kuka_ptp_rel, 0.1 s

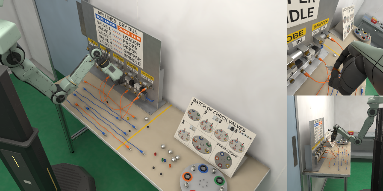R joints 38 18 109 -29 -105 64, 463 -397 226, 21 1 -98, -35 -93 -8, 0, tips 23 43 129, 24 68 131, 8 55 76, -14 52 68. Torso joints 792. Base. Camera -845 -903 1464, 69 18 -70, 25 -97 0

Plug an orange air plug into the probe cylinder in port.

PTP_REL {A1 -0.37, A2 1.61, A3 -4.07, A4 -0.52, A5 1.15, A6 3.08}
GRIP(0.3)
